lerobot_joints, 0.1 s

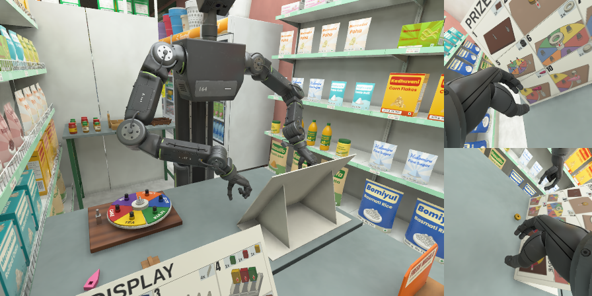R joints 21 32 -66 100 50 -48 -30, 338 -12 79, 0 0 -100, 14 99 0, 46, tips 13 10 104, 20 68 105, 5 69 105, -8 34 56, -18 33 51. L joints 0 66 -46 117 3 -55 83, 379 320 121, 0 0 -100, -97 -26 0, 31, tips 13 -17 105, 20 -61 106, 6 -61 106, -9 -34 56, -18 -33 50. Torso joints 937. Base. Camera 970 -470 540, -81 49 -32, 50 86 3
{"right_j1.pos": 21.5, "right_j2.pos": 31.6, "right_j3.pos": -66.0, "right_j4.pos": 100.1, "right_j5.pos": 50.1, "right_j6.pos": -47.8, "right_j7.pos": -29.5, "right_grip.pos": 57, "right_thumb_x.pos": 12.8, "right_thumb_y.pos": 9.8, "right_thumb_z.pos": 104.2, "right_index_x.pos": 19.9, "right_index_y.pos": 68.5, "right_index_z.pos": 105.1, "right_middle_x.pos": 5.1, "right_middle_y.pos": 68.8, "right_middle_z.pos": 105.2, "right_ring_x.pos": -8.1, "right_ring_y.pos": 34.1, "right_ring_z.pos": 56.0, "right_little_x.pos": -18.2, "right_little_y.pos": 32.8, "right_little_z.pos": 50.6, "left_j1.pos": 0.2, "left_j2.pos": 66.4, "left_j3.pos": -46.1, "left_j4.pos": 117.1, "left_j5.pos": 3.2, "left_j6.pos": -54.6, "left_j7.pos": 83.5, "left_grip.pos": 39, "left_thumb_x.pos": 12.7, "left_thumb_y.pos": -17.2, "left_thumb_z.pos": 104.7, "left_index_x.pos": 20.4, "left_index_y.pos": -60.9, "left_index_z.pos": 105.8, "left_middle_x.pos": 5.9, "left_middle_y.pos": -61.5, "left_middle_z.pos": 105.7, "left_ring_x.pos": -8.6, "left_ring_y.pos": -33.7, "left_ring_z.pos": 55.6, "left_little_x.pos": -17.6, "left_little_y.pos": -33.0, "left_little_z.pos": 50.1, "t1.pos": 937.1, "forward.pos": 0.0, "left.pos": 0.0, "turn_left.pos": 0.0}

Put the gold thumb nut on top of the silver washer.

{"right_j1.pos": 26.4, "right_j2.pos": 18.6, "right_j3.pos": -70.5, "right_j4.pos": 87.2, "right_j5.pos": 53.1, "right_j6.pos": -48.7, "right_j7.pos": -37.5, "right_grip.pos": 57, "right_thumb_x.pos": 12.9, "right_thumb_y.pos": 9.7, "right_thumb_z.pos": 104.2, "right_index_x.pos": 19.9, "right_index_y.pos": 68.6, "right_index_z.pos": 105.1, "right_middle_x.pos": 5.0, "right_middle_y.pos": 69.0, "right_middle_z.pos": 105.1, "right_ring_x.pos": -8.1, "right_ring_y.pos": 34.1, "right_ring_z.pos": 56.1, "right_little_x.pos": -18.1, "right_little_y.pos": 32.8, "right_little_z.pos": 50.7, "left_j1.pos": 0.1, "left_j2.pos": 66.4, "left_j3.pos": -46.0, "left_j4.pos": 117.1, "left_j5.pos": 3.2, "left_j6.pos": -54.5, "left_j7.pos": 83.5, "left_grip.pos": 38, "left_thumb_x.pos": 13.4, "left_thumb_y.pos": -17.1, "left_thumb_z.pos": 104.5, "left_index_x.pos": 20.4, "left_index_y.pos": -61.0, "left_index_z.pos": 105.8, "left_middle_x.pos": 5.9, "left_middle_y.pos": -61.5, "left_middle_z.pos": 105.7, "left_ring_x.pos": -8.6, "left_ring_y.pos": -33.7, "left_ring_z.pos": 55.5, "left_little_x.pos": -17.3, "left_little_y.pos": -33.0, "left_little_z.pos": 50.3, "t1.pos": 937.1, "forward.pos": -0.2, "left.pos": -0.1, "turn_left.pos": 0.0}
